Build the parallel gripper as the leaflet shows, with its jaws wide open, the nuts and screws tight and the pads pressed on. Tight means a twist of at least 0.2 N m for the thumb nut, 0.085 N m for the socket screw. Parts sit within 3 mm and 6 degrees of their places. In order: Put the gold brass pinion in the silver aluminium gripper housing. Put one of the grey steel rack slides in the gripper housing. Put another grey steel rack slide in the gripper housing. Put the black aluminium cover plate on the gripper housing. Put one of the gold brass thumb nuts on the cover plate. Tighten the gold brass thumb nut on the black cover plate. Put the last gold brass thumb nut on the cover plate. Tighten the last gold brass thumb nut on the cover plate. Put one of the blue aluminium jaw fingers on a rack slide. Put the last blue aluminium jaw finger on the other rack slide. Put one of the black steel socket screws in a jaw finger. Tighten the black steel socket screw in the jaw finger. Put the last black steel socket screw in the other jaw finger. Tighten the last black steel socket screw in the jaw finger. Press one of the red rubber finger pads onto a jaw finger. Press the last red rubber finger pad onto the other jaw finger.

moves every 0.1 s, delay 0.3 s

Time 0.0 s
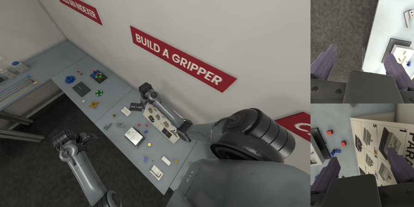C563 R482698348500600500564500577094e543652282 L388690270500600500563500577094e450641204

hold
B500500503
B500500512
B500499524
B499499536
B499498547
B499498556
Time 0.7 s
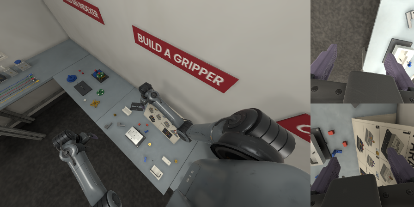C563 R479698347500600500562500578094e542652283 L387690267500600500562500579094e450641202

B499498563
B499498569
B499497573
B499497576
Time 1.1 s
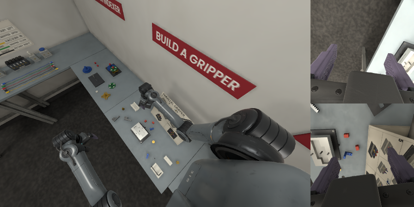C564 R478699341500600500559500581094e543653279 L389691257500600500559500581094e454642194

B499497576
B499498575
B499498571
B499498566
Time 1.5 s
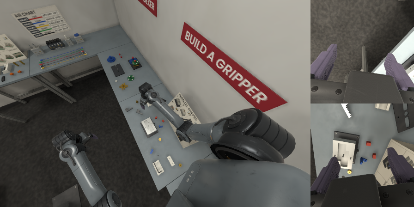C563 R474696343500600500560500580094e538650281 L384688260500600500559500581094e449640197

B499498559
B500498550
B500498539
B500499528
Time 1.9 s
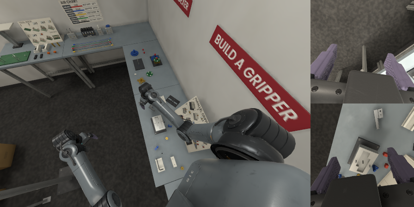C564 R478697344500600500561500579094e541651281 L386689262500600500561500580094e451640199

B499500517
hold
hold
hold
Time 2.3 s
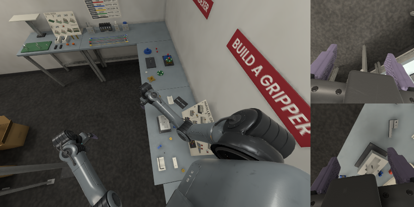C563 R482693347500600500563500577094e544647282 L389685268500600500563500578094e451636202

hold
hold
hold
R507501512500502500460
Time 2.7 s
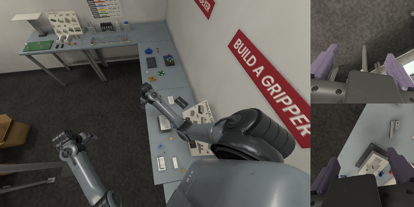C563 R484693348500600500564500577094e545647282 L389685270500600500564500577094e451636203

R514502525500505500460
R521503539500508500460
R526504546500510500500
R528504551501511500460
R528504551501511500464
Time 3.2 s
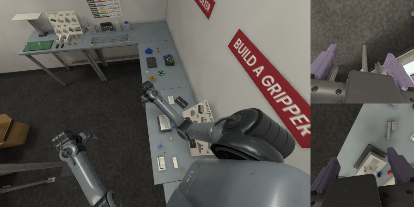C563 R489694358500600500570500572085e544645286 L389685270500600500564500577094e451636203

R528504551500511500500
R528504551500510500500
R528504551501510500500
R527504547501510500500
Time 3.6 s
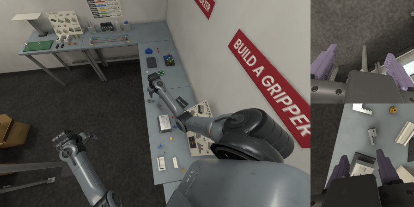C563 R500696377500600500579500561054e543640300 L389685270500600500564500577094e451636203

R521502537501508500500
R514501525501506499500
R507502512
R502501504
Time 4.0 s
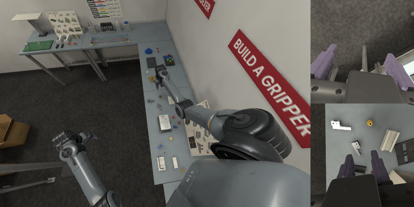C563 R512697399500600500588501548034e542630315 L389685270500600500564500577094e451636203

hold
hold
hold
R500503500e500503500 L500503500e500503500
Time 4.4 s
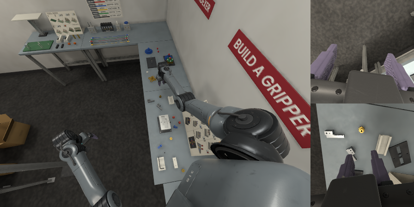C563 R515698403500600500589500545034e543627319 L389685270500600500564500577094e451636203

R500508500e500508500 L500508500e500508500
R501514500e500514500 L500514500e500514500
R501519500e500518500 L500519500e500519500
R500523499e500520501 L500524500e500521500
R500524500e500519501 L500525500e500521500
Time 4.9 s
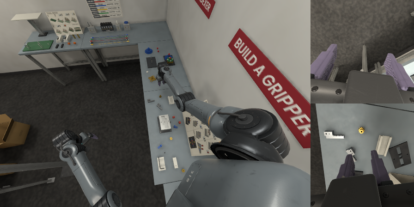C563 R515699403500600500589499545034e543629319 L389686270500600500564500577094e451638203

R500523500e499519501 L500523500e500520500
R500521500e500519501 L500521500e500520500
R499519500e500519500 L500518500e500520500
R500519500e500520500 L500519500e500520500
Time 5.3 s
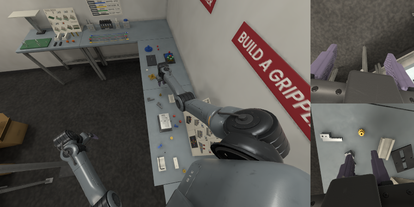C562 R515703407501600500589499546034e543630323 L391690272500600500563500577094e452639206

R500519500e500520500 L500518500e500520500
R500520500e500520500 L500519500e500520500
R500520500e500520500 L500520500e500520500
R500520500e500520500 L500521500e500520500
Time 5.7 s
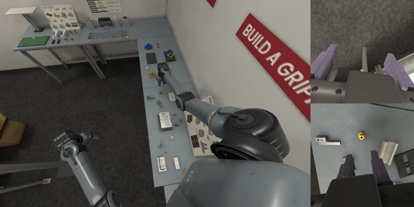C563 R518704402500600500589499546034e546632318 L393691268500600500564500577094e454641202

R500520500e500520500 L500520500e500520500
R500519500e500520500 L500519500e500521500
R500519500e500520500 L500519500e500521500
R500519500e500520500 L500519500e500520500
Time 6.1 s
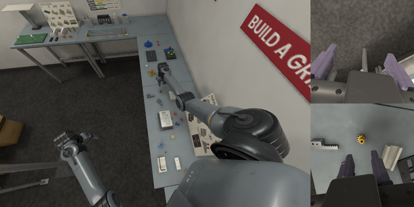C563 R516707405500600500589499545034e543634320 L390694271500600500564500577094e451643205

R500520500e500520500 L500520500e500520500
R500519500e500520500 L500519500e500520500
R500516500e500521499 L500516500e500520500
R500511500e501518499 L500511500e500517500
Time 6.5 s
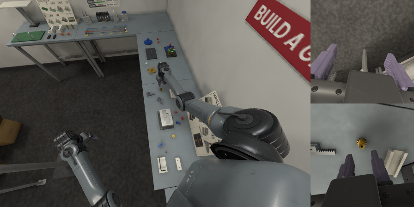C563 R514704403500600500589499545034e542633318 L389691270500600500564500577094e450642203

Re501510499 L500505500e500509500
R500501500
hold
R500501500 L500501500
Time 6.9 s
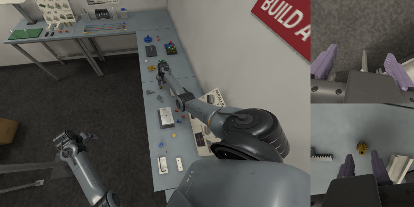C563 R515701405501600500589499545034e543631320 L390688271500600500564500577094e451639204

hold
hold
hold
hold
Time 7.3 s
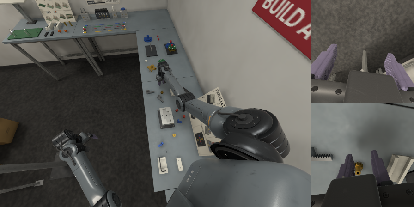C563 R515700405500600500589499545034e543629320 L390686271500600500564500577094e451638204

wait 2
R500487500500500501540
R500474500500500500540
R500472500499500500540
R500477500499500500540
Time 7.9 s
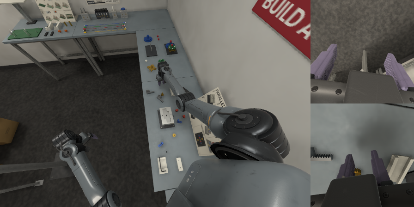C563 R515696405500600501589500545034e543630319 L390687271500600500564500577094e451638204

R500487500500500500540
R500496499500500500540
R500500499500500500527
hold
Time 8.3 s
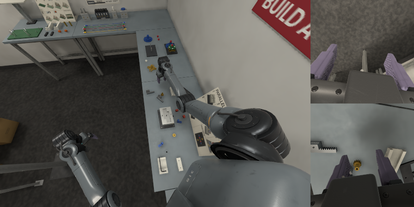C563 R515687405500600500589500546074e543630319 L390687271500600500564500577094e451638204

hold
hold
R500499500 L500498500
R500493500e500492501 L500492500e500492500
R500484500e500483501 L500485500e500483500
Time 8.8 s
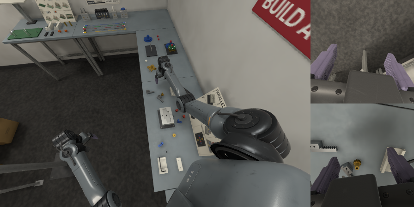C563 R515687405500600500589500546094e544630319 L390686271500600500564500577094e451638204

R500477501e500478501 L500478501e500478500
R500474500e500478500 L500474500e500479500
R500475500e500479500 L500475500e500479500
R500479500e500479500 L500478500e500480500
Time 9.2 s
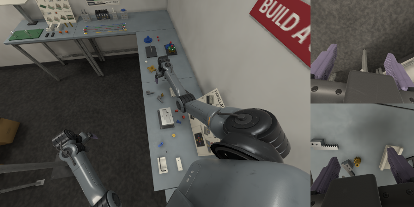C564 R511687399500600500589500546094e540632313 L386686266500600500564500577094e448640199

R500480500e500479500 L500480500e500480500
R500480500e500479500 L500481500e500480500
R500481500e500479500 L500481500e500480500
R500484500e500479500 L500484500e500480500
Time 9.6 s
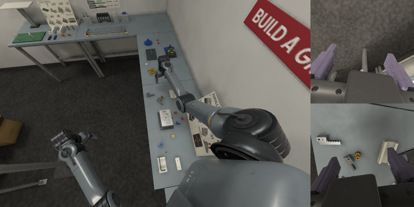C563 R516684405500600500589500546094e546629320 L393683270500600500563500578094e455636205

R500491500e500485500 L500491500e500485500
hold
hold
hold
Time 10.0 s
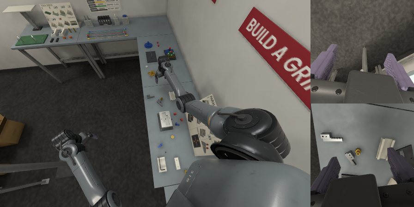C563 R516686403500600500588500547094e546629317 L393685267500600500563500578094e456637202

R500499500
R500500500500500500460
R500506496500506500460
R500514490500515500460
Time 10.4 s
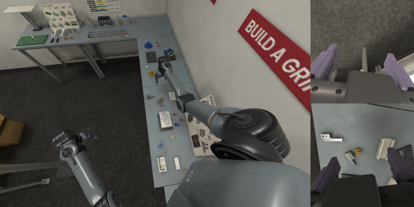C563 R517688403500600500588500547094e546631317 L393687267500600500563500578094e456638202

R500526483499526500500
R500535477500536500500
R501541474500542500460
R501543473500544500468
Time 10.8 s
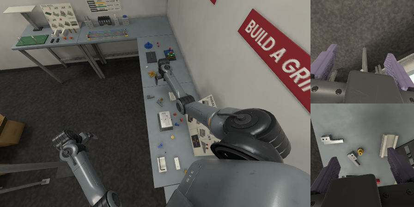C563 R517696397500600500598500518073e546634314 L393687267500600500562500578094e456638202

R501541474500543500500 L500500500
R501540474500542499500
R500533478500535499500
R500523485500525500500
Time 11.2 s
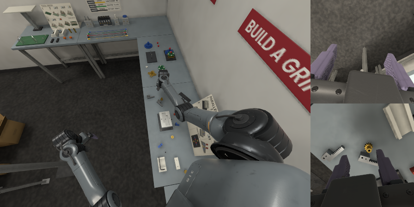C563 R517713387499600500592500461046e544639304 L393687267500600500563500578094e456638202

R500512493500514500500
R500504498
hold
R500500500
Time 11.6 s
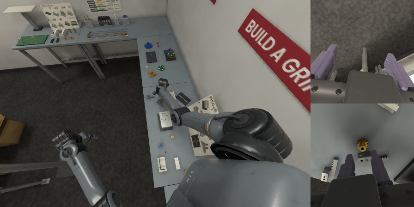C563 R518724380500600499569500428033e540640300 L393687267500600500563500578094e456638202

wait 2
R501501501
R503510503
R505519505501500500500
R503520503
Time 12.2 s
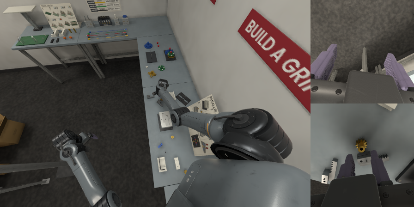C563 R518724380500600499569499428033e539640301 L393687267500600500563500578094e456638202

R501517500
R499510499
R500503500
R500500501
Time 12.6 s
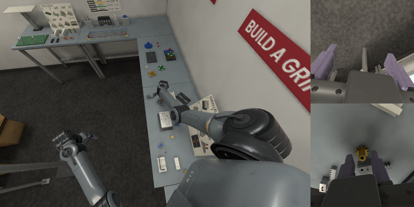C563 R519731381500600500569500428033e539637305 L393687267500600500563500578094e456638202

R500500500500500500466
R500500500
hold
hold
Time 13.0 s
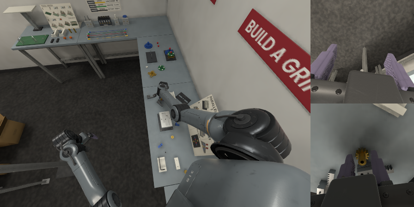C563 R519733381500600500569500428033e539637305 L393687267500600500563500578094e456638202

hold
hold
hold
hold
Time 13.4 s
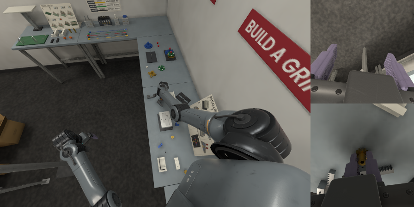C563 R519733381500600500569500428013e539637305 L393687267500600500563500578094e456638202

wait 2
R500488499
R501476496
R502471482500499500500
R504472466499498499500
R504476454499497499500
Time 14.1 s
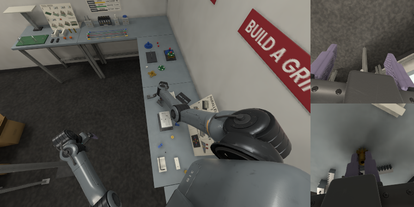C563 R519728380500600500569500428013e539639301 L393687267500600500563500578094e456638202

R503479450499496500500
R504482448499496500500
R505483447499496500500
R505485446499496500500
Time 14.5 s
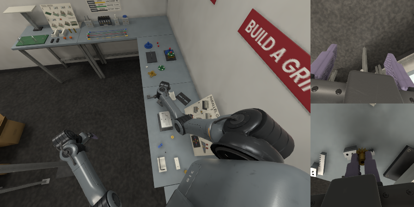C563 R521717366500600501572500430013e550649283 L393687267500600500563500578094e456638202

R504488446499496500500
R504492446499496500500
R505496450499496500500
R504502463499497500500
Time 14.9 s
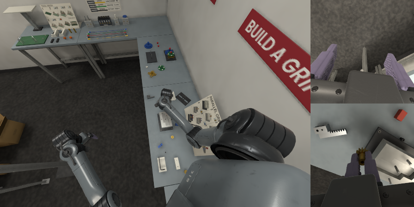C563 R523709340500600501576500435013e569653270 L393687267500600500563500578094e456638202

R502506478
R500505491
R500502498
hold
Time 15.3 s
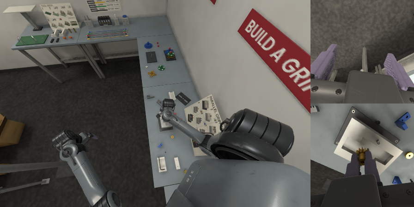C563 R525710324500600500579500439013e579652261 L393687267500600500563500578094e456638202

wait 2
R500501500
R501503500
R501503500
R501503500
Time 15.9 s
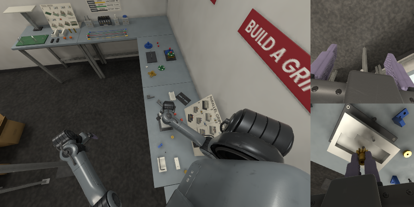C563 R525710323500600500579500439013e579652260 L393687267500600500563500578094e456638202

hold
R500500500
hold
hold
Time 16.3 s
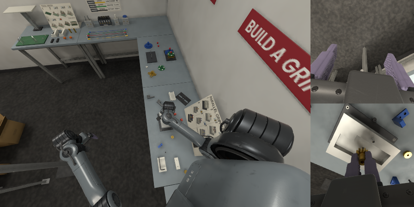C563 R525711323500600500579500439013e578652259 L393687267500600500563500578094e456638202

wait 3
R500498500
R500496500
hold
R500499500
hold
hold
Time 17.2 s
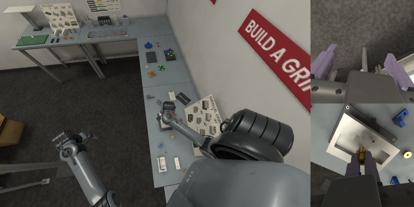C563 R525710323500600500579500439013e579652260 L393687267500600500563500578094e456638202

hold
R500501500
R500503501
R500503501
R500502500
R500502500
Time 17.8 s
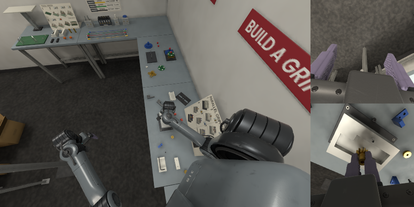C563 R525711323500600500579500439013e578652259 L393687267500600500563500578094e456638202

R500503500
R500500500
hold
hold
hold
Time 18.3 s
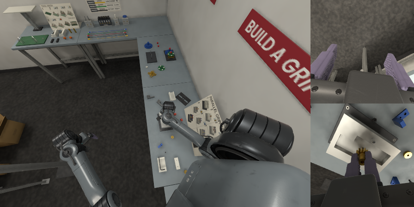C563 R525711323500600499579499439013e578652259 L393687267500600500563500578094e456639202

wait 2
R501500500
R501500501
hold
R500501501
R499501501
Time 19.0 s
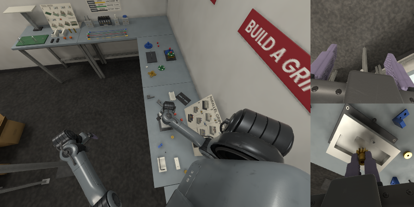C563 R525711323500600500579500439013e578652259 L393687267500600500563500578094e456638202

R498501500
R498501499
R499501498
R500501497
